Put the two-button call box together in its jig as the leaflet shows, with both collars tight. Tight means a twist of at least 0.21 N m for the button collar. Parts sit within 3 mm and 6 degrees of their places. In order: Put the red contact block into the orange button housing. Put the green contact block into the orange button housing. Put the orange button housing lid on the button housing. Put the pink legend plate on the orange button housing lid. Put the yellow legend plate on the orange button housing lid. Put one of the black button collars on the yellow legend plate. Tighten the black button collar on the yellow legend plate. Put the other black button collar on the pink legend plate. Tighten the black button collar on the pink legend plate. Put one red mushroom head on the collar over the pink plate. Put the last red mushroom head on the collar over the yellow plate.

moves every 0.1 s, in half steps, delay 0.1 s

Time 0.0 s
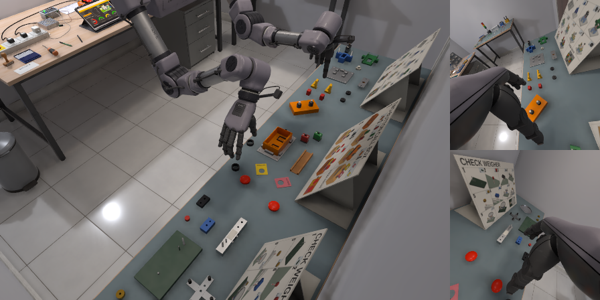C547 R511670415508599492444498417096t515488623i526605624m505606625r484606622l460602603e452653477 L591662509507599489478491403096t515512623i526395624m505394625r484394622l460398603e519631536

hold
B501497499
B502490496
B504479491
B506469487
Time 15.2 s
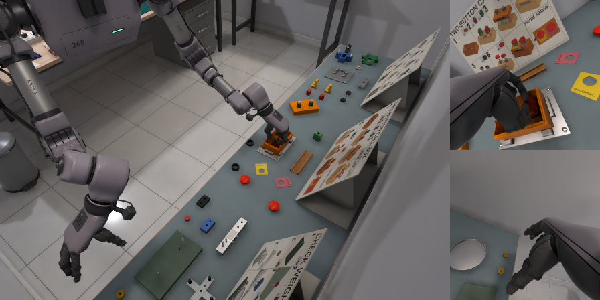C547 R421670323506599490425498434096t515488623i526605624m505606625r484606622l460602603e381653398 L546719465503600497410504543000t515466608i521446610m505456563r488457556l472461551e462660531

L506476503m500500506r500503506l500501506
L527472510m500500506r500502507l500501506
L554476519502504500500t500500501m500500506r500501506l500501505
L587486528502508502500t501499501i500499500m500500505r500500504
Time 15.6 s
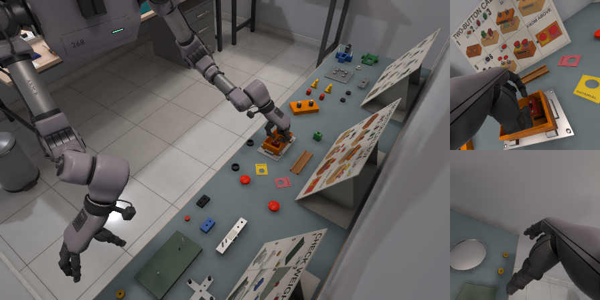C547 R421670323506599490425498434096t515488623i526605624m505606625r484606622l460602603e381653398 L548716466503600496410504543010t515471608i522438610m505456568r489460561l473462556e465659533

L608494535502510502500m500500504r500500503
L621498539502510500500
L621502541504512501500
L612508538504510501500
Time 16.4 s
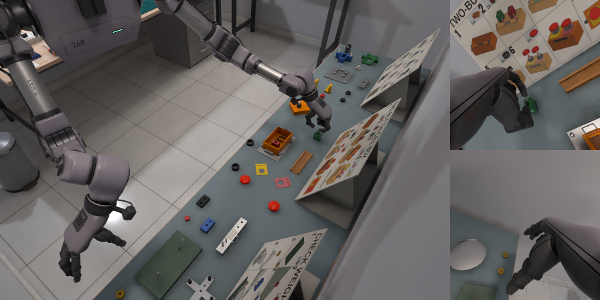C547 R422670323506599490425498434096t515488623i526605624m505606625r484606622l460602603e381653398 L590715480500600499417500555009t516471609i522437610m505456574r489460566l473463559e496645521

hold
hold
hold
L501512496
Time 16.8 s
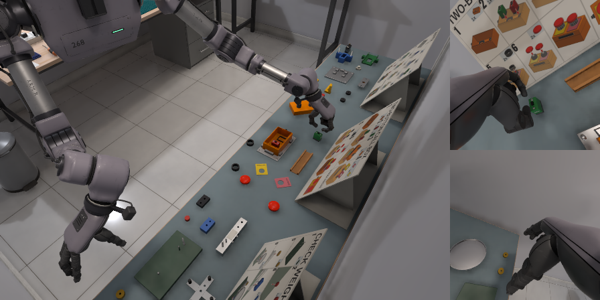C547 R421670323506599490425498434096t515488623i526605624m505606625r484606622l460602603e381653398 L592716481500600500417500556009t516471609i522437610m505456574r489460566l473463559e498644518

L501522492t500498500i500502500
L500528490t500495500i500505500
L501526496
L500520500i500505500
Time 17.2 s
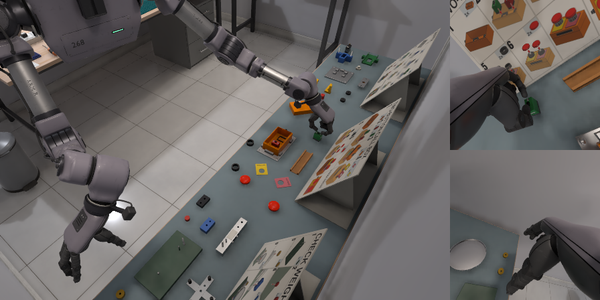C547 R421670323506599490425498434096t515488623i526605624m505606625r484606622l460602603e381653398 L592721479500600500417500556005t516468609i522440610m505456574r489460566l473463559e499644514

Lt500498500i500505500
Lt500498500i500505500
Lt500497500i500505500
Lt500496500i500501500
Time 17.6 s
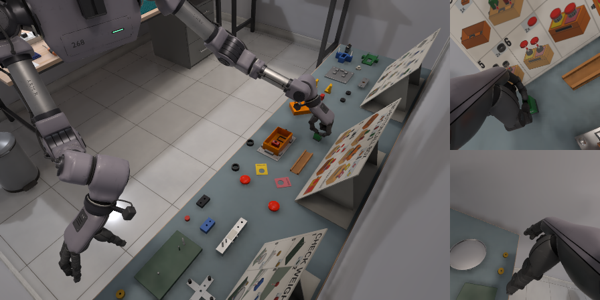C547 R422670323506599490425498434096t515488623i526605624m505606625r484606622l460602603e381653398 L592722479500600500417500555000t516465609i522445610m505456574r489460566l473463559e499644511

Lt501495497i500505496m500500499r500500499
Lt501489493i499511492m500500497r500500497l500500498
Lt502485491i499515489
L500498500t502486492m500500497r500500497l500500497
L500488500t503485492i499516490m500500497r500500497
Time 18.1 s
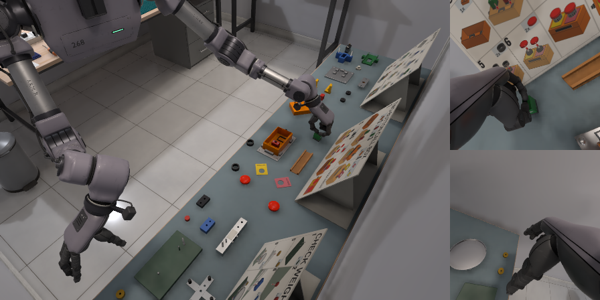C547 R421670323506599490425498434096t515488623i526605624m505606625r484606622l460602603e381653398 L592722479500600500417500555000t515463608i522446609m505456571r489460564l473463558e499644511

L496472501m500500497l500500498
L480452501500498500500m500500497r500500497l500500498
L458438497500496498500
L426446496500492498500m500500497r500499497l500499498
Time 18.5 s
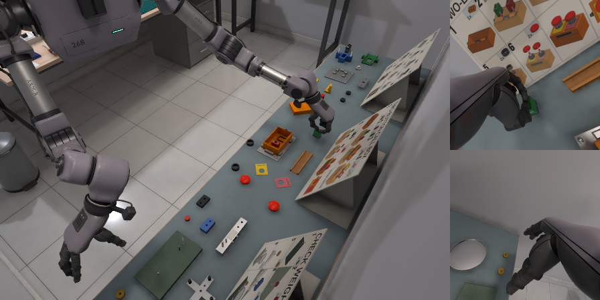C547 R422670323506599490425498434096t515488623i526605624m505606625r484606622l460602603e381653398 L591718479500600500417500555000t516463608i521446610m505456568r489460561l473463555e497645518

L398458492498488498500
L382474492496486497500
L384488492496486499500i499516488m500499498r500499498l500499498
L398502492496490499500
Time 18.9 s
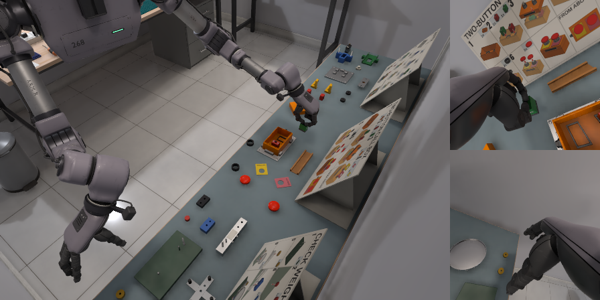C547 R421670323506599491425498434096t515488623i526605624m505606625r484606622l460602603e381653398 L575707478503600500413502549000t516463608i521446610m505456565r488459558l473462553e485647539

L420516494498494500500
L452532497
L478540497m500500499r500499500l500499499
L494540497
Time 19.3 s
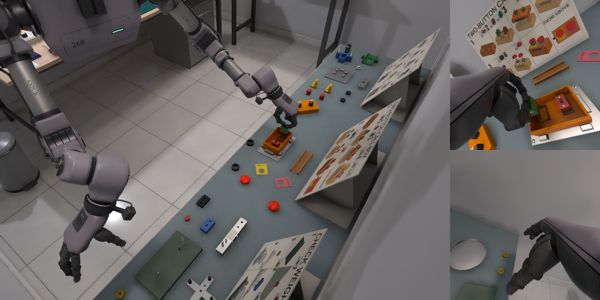C547 R421670323506599490425498434096t515488623i526605624m505606625r484606622l460602603e381653398 L555710477504600499410504543000t516463608i521446610m505455564r488458556l472461551e473650545

L500532500
L500518502
L500506500
hold
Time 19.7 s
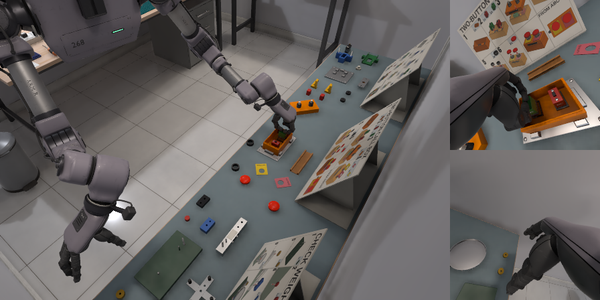C547 R421670323506599490425498434096t515488623i526605624m505606625r484606622l460602603e381653398 L554716477504600499410504544000t516463608i521446610m505455563r488457556l472460551e470653542

hold
hold
L502500502503500496500
L504502503505502495500
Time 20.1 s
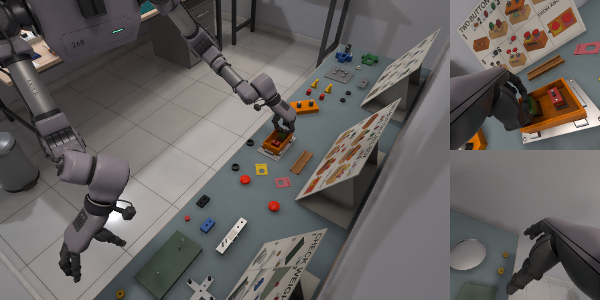C547 R421670323506599490425498434096t515488623i526605624m505606625r484606622l460602603e381653398 L554716477504600499410504544000t516463608i521446610m505455563r488457556l472460551e470653542

L502504502505502497500
L502504500
L500506500
L500510500
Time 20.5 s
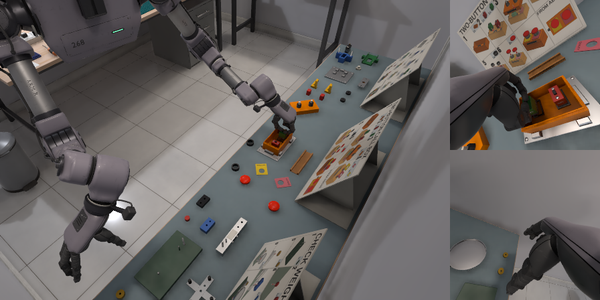C547 R421670323506599490425498434096t515488623i526605624m505606625r484606622l460602603e381653398 L555717477506600501411505545000t516463608i521446610m505455563r488457556l472460551e470654541

L500512500
L500512500
L500512500
L500516502
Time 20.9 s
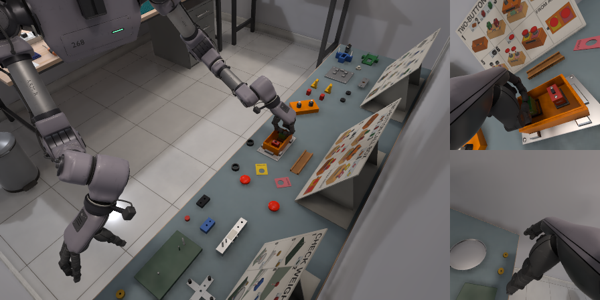C547 R421670323506599490425498434096t515488623i526605624m505606625r484606622l460602603e381653398 L555719477506600501411505545000t516464608i521447609m505455563r488457556l472460551e469654540

L500520502
L499522504
L501524506i499514491
L500498502500500500500
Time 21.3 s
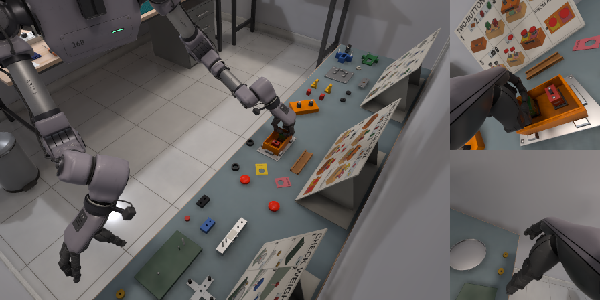C547 R421670323506599490425498434096t515488623i526605624m505606625r484606622l460602603e381653398 L554719476506600501411505545000t515465607i521448608m505455563r488457556l472460551e469655539

L500498502
hold
Lt503484492i499515489
hold
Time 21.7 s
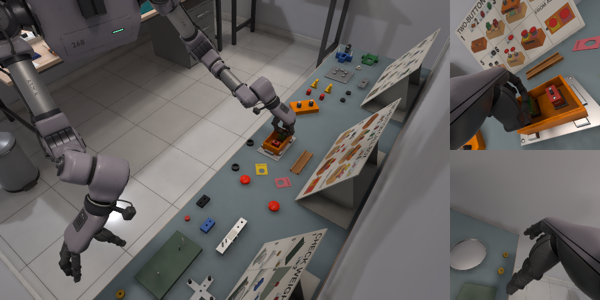C547 R421670323506599490425498434096t515488623i526605624m505606625r484606622l460602603e381653398 L554719476506600501411505545000t515464608i521447610m505455563r488457556l472460551e469655539

hold
L502498502
L502496502
L500496500
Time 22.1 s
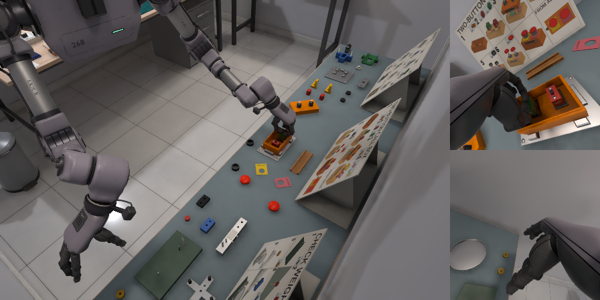C547 R421670323506599490425498434096t515488623i526605624m505606625r484606622l460602603e381653398 L554719477506600501411505545000t515464608i521447610m505455563r488457556l472460551e469655539

hold
hold
hold
L500492500
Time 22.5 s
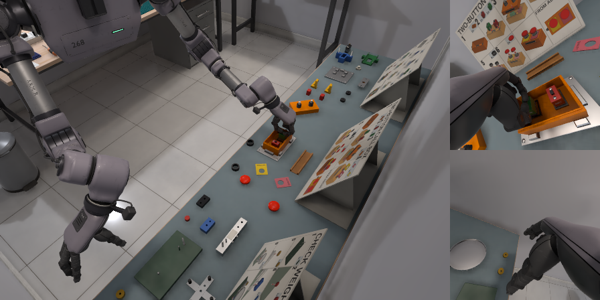C547 R421670323506599490425498434096t515488623i526605624m505606625r484606622l460602603e381653398 L554718476506600501411505545000t515464608i521447610m505455563r488457556l472460551e469655539

L500486500
hold
L500496500
hold
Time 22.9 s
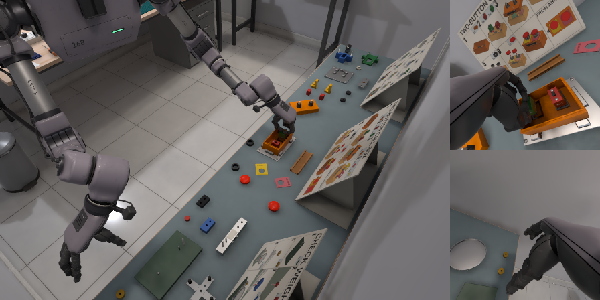C547 R422670323506599490425498434096t515488623i526605624m505606625r484606622l460602603e381653398 L554717477506600501411505545000t515464608i521447610m505455563r488457556l472460551e469654540

hold
hold
L503500505494502497500
L507502509488504496500
L506504511488504496500
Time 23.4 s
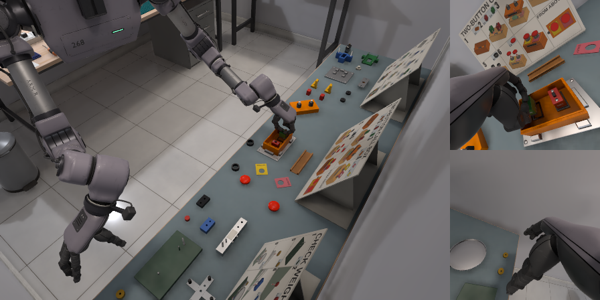C547 R421670323506599490425498434096t515488623i526605624m505606625r484606622l460602603e381653398 L555717477508600498411508546000t515464608i521447610m505455563r488457556l472460551e470654541

L505506505
L502508500
L500510498
L500512500
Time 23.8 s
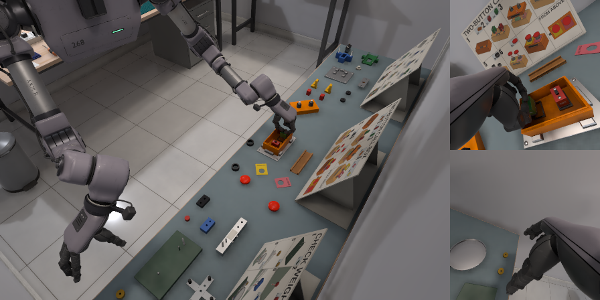C547 R421670323506599490425498434096t515488623i526605624m505606625r484606622l460602603e381653398 L556718478509599494412510546000t515464608i521447610m505455563r488457556l472460551e470653543

L500512500
L498516502
L498520502
L496524501
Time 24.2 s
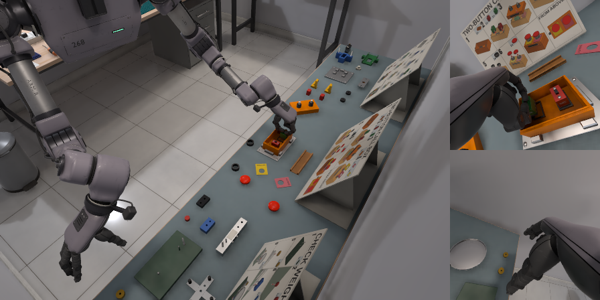C547 R422670324506599490425498434096t515488623i526605624m505606625r484606622l460602603e381653398 L556719477509599494412511547000t515465607i521447609m505455563r488457556l472460551e469653542

L495526503
L498500502500500500500
hold
hold
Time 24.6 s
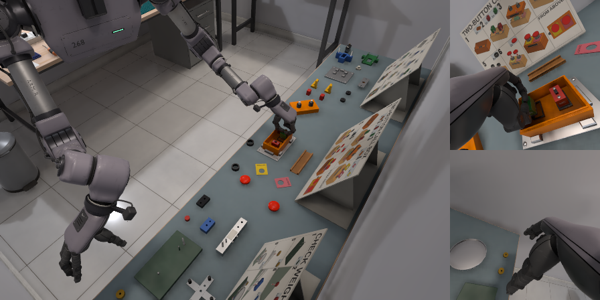C547 R421670323506599490425498434096t515488623i526605624m505606625r484606622l460602603e381653398 L556718477509599494412511547000t515464608i521447609m505455563r488457556l472460551e470653543

hold
hold
hold
L498500502500498500500
L498496502
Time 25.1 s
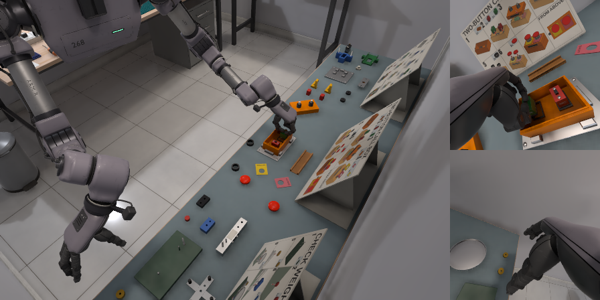C547 R422670323506599490425498434096t515488623i526605624m505606625r484606622l460602603e381653398 L556719477509599494412511547000t515464608i521447610m505455563r488457556l472460551e470653542

hold
hold
hold
L500496502
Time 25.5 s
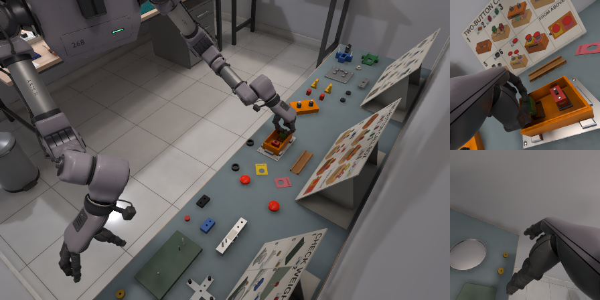C547 R421670323506599490425498434096t515488623i526605624m505606625r484606622l460602603e381653398 L556718478509599494412511546000t515464608i521447610m505455563r488457556l472460551e469653543

L500490502
L500488502
L498490500
L498494500
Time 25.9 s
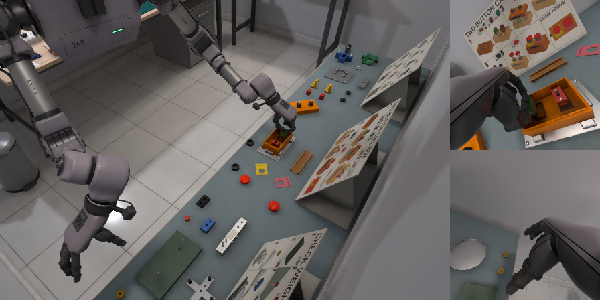C547 R422670323506599490425498434096t515488623i526605624m505606625r484606622l460602603e381653398 L556716478509599494412511546000t515464608i521447610m505455563r488457556l472460551e470652544

hold
hold
hold
L500500498499498506500
L499502496495496517500
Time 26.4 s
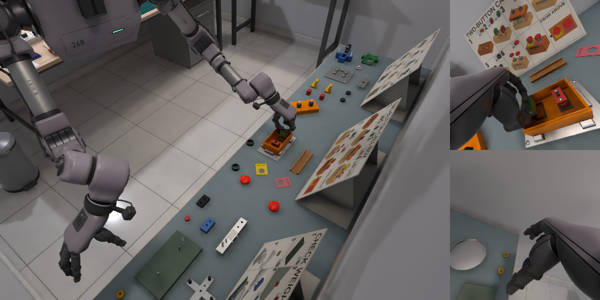C547 R421670323506599490425498434096t515488623i526605624m505606625r484606622l460602603e381653398 L555716478509599494412511546000t515464608i521447610m505455563r488457556l472460551e470652545

L499502494492494523500
L499506496494496515500
L498510498497498506500
L498512500
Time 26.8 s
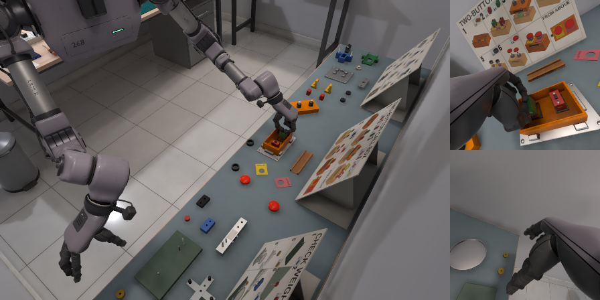C547 R422670323506599490425498434096t515488623i526605624m505606625r484606622l460602603e381653398 L555716477498599490410502543000t515464608i521447610m505455563r488457556l472460551e473651544

L500512500
L500512500
L500512500
L500512500
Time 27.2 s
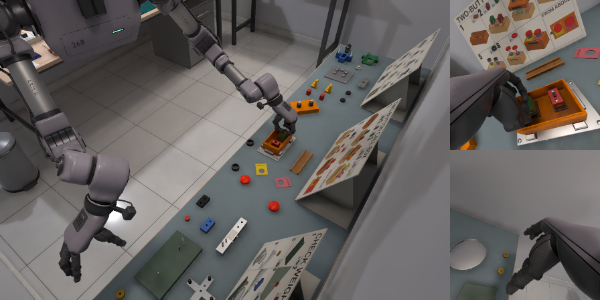C547 R422670323506599490425498434096t515488623i526605624m505606625r484606622l460602603e381653398 L555719477497599490410502543000t515464608i521447610m505455563r488457556l472460551e473652543

L500516502
L500520502
L500520500
L500518500
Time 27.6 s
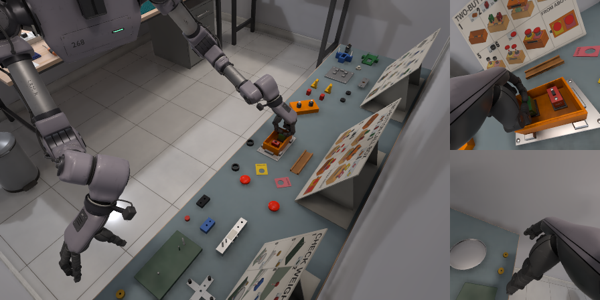C547 R422670323506599490425498434096t515488623i526605624m505606625r484606622l460602603e381653398 L555720477497599490410502543000t515465607i521448609m505455563r488457556l472460551e472652542

L500522500
hold
L498500500
hold
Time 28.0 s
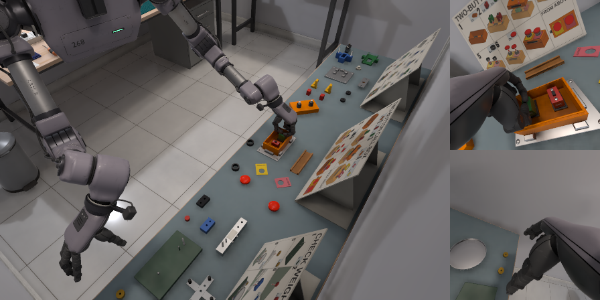C547 R422670324506599490425498434096t515488623i526605624m505606625r484606622l460602603e381653398 L555720477498599489410503543000t515466607i521449608m505455563r488457556l472460551e472652541

hold
hold
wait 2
L502498502
L502496502
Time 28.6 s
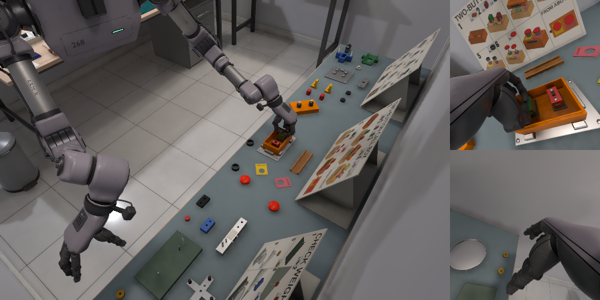C547 R421670323506599490425498434096t515488623i526605624m505606625r484606622l460602603e381653398 L555720477497599490410502543000t515465608i521448609m505455563r488457556l472460551e472652542

hold
hold
hold
Lt502489495i499510493
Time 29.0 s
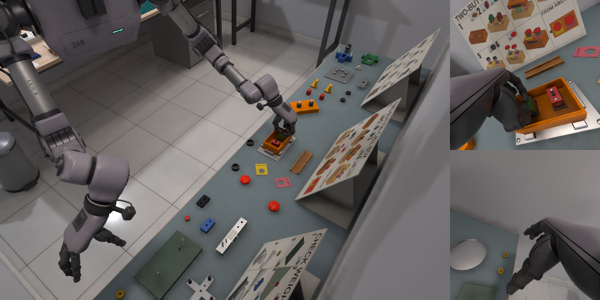C547 R421670323506599490425498434096t515488623i526605624m505606625r484606622l460602603e381653398 L555720477497599490410502543000t515465608i521448610m505455563r488457556l472460551e472652542

Lt501497499i500503499
Lt500501500i500499500
hold
Lt500501500i500498500
L500498500t500501500
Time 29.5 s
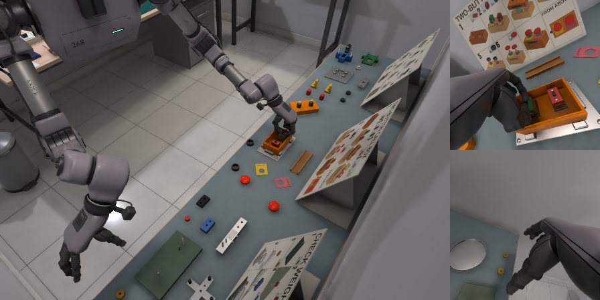C547 R421670323506599490425498434096t515488623i526605624m505606625r484606622l460602603e381653398 L555720477497599490410502543000t515466608i521447610m505455563r488457556l472460551e472652542

L500488500t500504500i500496500
L500474502t500502500i500498500m500500502r500501501l500501501
L505456519501496496500t500504500i500494500m500501505r500502504l500501504
L510440538503490492500t501506500i501492500m500502507r500503506l501502505
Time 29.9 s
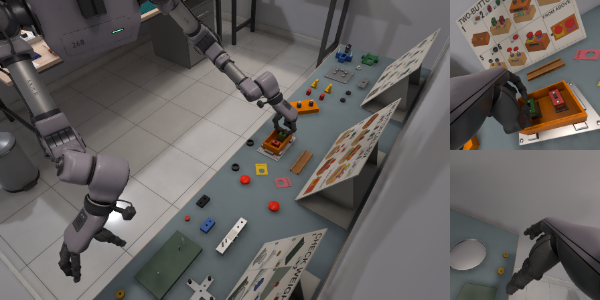C547 R421670323506599490425498434096t515488623i526605624m505606625r484606622l460602603e381653398 L555716477498599490409502542004t515469608i522444610m505455564r488458556l472461551e473651544

L516442567507480481500t500508500i501489499m500501507r500502506l501502505
L521450588507470469500t500510500i501489500m500500506r500501506l500501505
L520464602506462460500t500511501i501489500
L524474607505458456500t500511504i501489501m500500503
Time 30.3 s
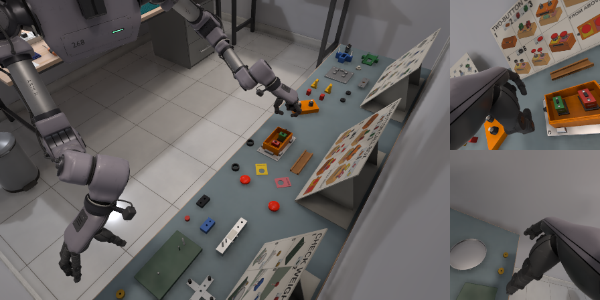C547 R421670323506599491425498434096t515488623i526605624m505606625r484606622l460602603e381653398 L559704492515599495405516527019t515478608i523431610m505457572r489460564l473463558e476639558

L526484607501458454500t500511508i501489505r500500501l500500501
L526492607497460453500t500511512i501489510
L523500599495464455500t500510512i501489513
L521504588494468459500t500511508i500494510
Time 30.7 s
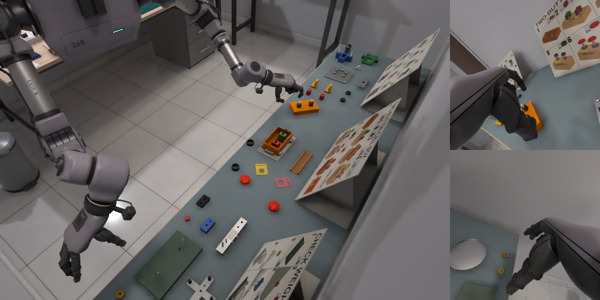C547 R421670323506599491425498434096t515488623i526605624m505606625r484606622l460602603e381653398 L566700515546589504411546499041t515492619i524416618m505457574r489460566l473462559e473633566

L514508563495478469500t500511503i500494505
L508506540497488481500t500510501i501490502
L503504519
L501502506
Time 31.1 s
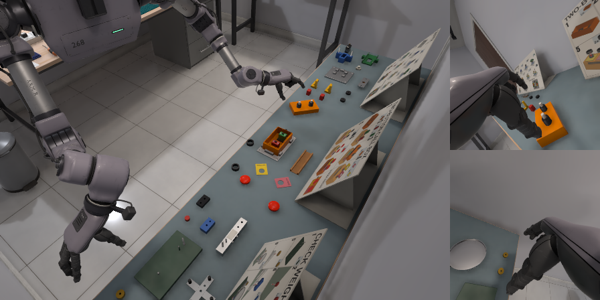C547 R421670323506599490425498434096t515488623i526605624m505606625r484606622l460602603e381653398 L569701527561578509423562486061t515506625i525404626m505457574r489460566l473462559e470636565

Lt500499500
hold
hold
Lt500501500i500499500m500500504
Lt500503499i500497499m500495522
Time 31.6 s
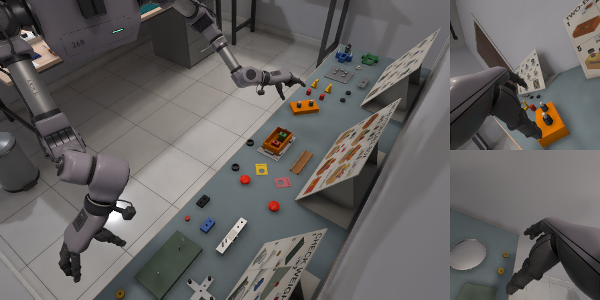C547 R421670323506599490425498434096t515488623i526605624m505606625r484606622l460602603e381653398 L569701527561578509423562486062t515506625i525401626m505457574r489460566l473462559e470636565

Lt500505499i501495499m500471544
Lt500505499i501494499m500448544
Lm500445527
Lm500462508
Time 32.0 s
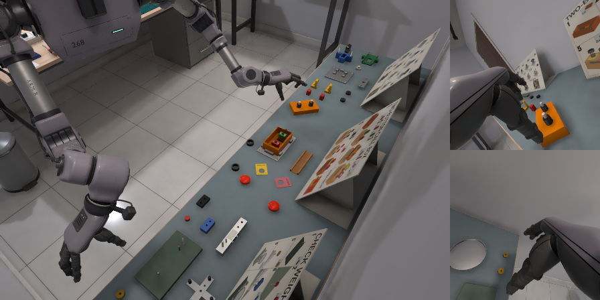C547 R421670323506599490425498434096t515488623i526605624m505606625r484606622l460602603e381653398 L569701527561578509423562486082t515511623i526395625m505432618r489460566l473462559e470636565

Lm500483500
hold
L502498500t500495501i500502500m500501499
L512492502499498508500i500505501m500505500
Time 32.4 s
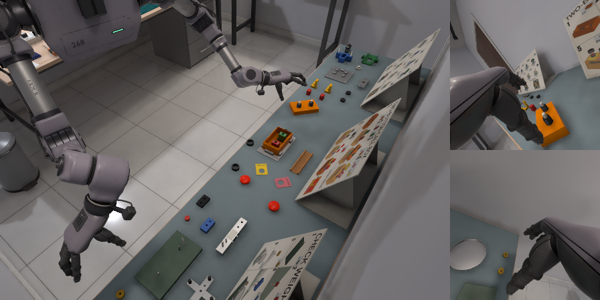C547 R421670323506599490425498434096t515488623i526605624m505606625r484606622l460602603e381653398 L569701527561578509423562486096t515512623i526395625m505394625r489460566l473462559e470636565

L524488504497498518500m500505500
L544492505494500536500t500493502i500499500m500502501
L560502505492500553500t500499500i501494498m500501500
L562512506492500562500i500496498
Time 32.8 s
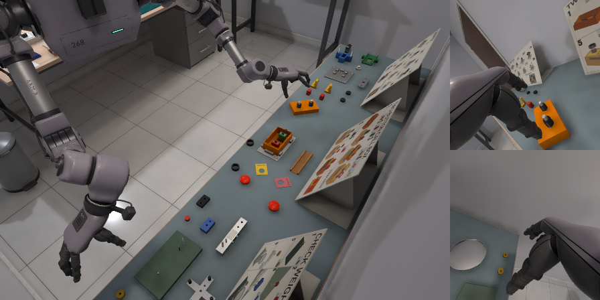C547 R421670323506599490425498434096t515488623i526605624m505606625r484606622l460602603e381653398 L575700528546589507413546484089t515505625i525402627m505399626r489460566l473462559e476630567

L556522503492500562500t500495501m500504500r500500499
L540538502492500551500t500487502i500502500m500508500r500500497l500500498
L532552501494500540500t500502500i500497499m500499500r500500501l500500501
L518560501496500524500m500497500l500500501
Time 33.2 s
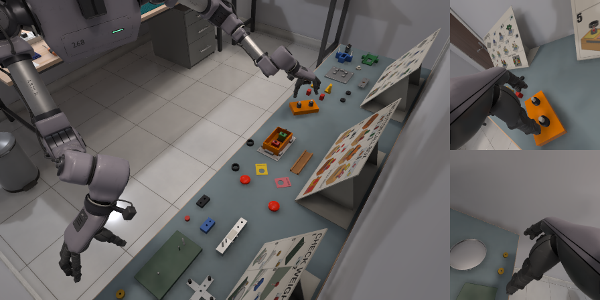C547 R422670323506599490425498434096t515488623i526605624m505606625r484606622l460602603e381653398 L584707529507600501402507483077t515497626i525406628m505404625r489460564l473462558e488627560

L506560499t500508498i501492498m500501500r500500502l500500501
L500554500t500499499i501495498
L498542500i500497499
L500524500t500496500i500500499m500505500
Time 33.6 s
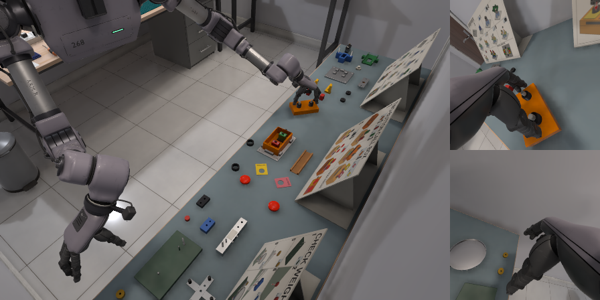C547 R421670323506599490425498434096t515488623i526605624m505606625r484606622l460602603e381653398 L586718528500600499401500483085t515503625i525402627m505405625r489460566l473462560e489638548

Lt500496500i500498499m500505500
L500502500t500496500i500497498m500505500
Lt500496500i500496498m500505500
Lt500501500i501491498m500501500
Lt500493501i501495499m500503500r500500499l500500499
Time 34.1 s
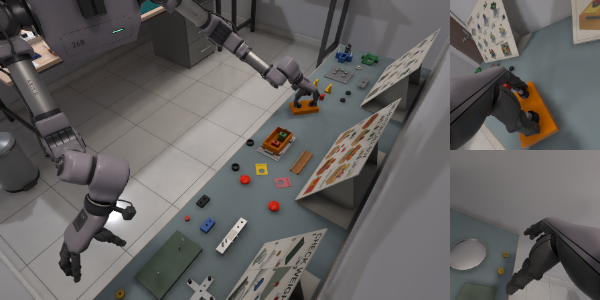C547 R421670323506599490425498434096t515488623i526605624m505606625r484606622l460602603e381653398 L586720528500600500402500483077t515499624i525405627m505409625r489460566l473462559e488641545

Lt501485500i500501500m500507499r500500497l500500497
Lt501478500i500507502m500510499
Lt501481500m500511499r500500497
Lt500482499i500505500m500514498r500500497l500500498
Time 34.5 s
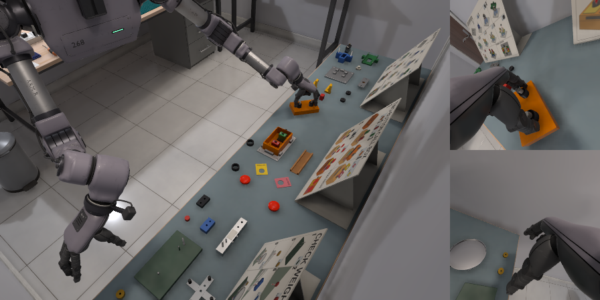C547 R421670323506599490425498434096t515488623i526605624m505606625r484606622l460602603e381653398 L586720528500600500402500483073t515495625i525404627m505409625r489460564l473462557e488641545

Li500504500m500515498l500500498
Lr500500497l500500498
Li500502501r500500497l500500498
hold
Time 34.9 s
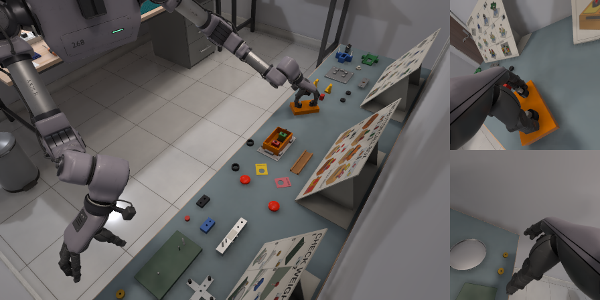C547 R421670323506599490425498434096t515488623i526605624m505606625r484606622l460602603e381653398 L586720528500600500402500483072t515494625i525407627m505409625r489460561l473462555e488641545

Lr500499498l500499498
hold
hold
Lr500499499l500499499
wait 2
Lt500488500i500502500m500510499r500499499
Lt500496500i500501500m500503500r500501500
Lt500501500i500499500m500499500r500501501
hold
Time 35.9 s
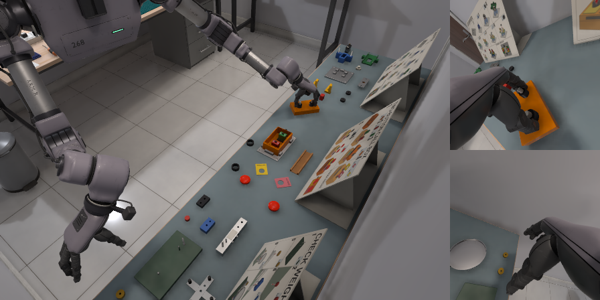C547 R421670323506599490425498434096t515488623i526605624m505606625r484606622l460602603e381653398 L586720528500600500402500483072t515495625i525406628m505409625r488458556l472461552e488641545

Lt500501500i500499500m500499500
L500498500500498500500i500499500
L500486500t500503500m500497500
L500470500500500500500t500509500i500496499m500492500r500500503l500501503
L500460502t500509500i501493498r500501505l500501505
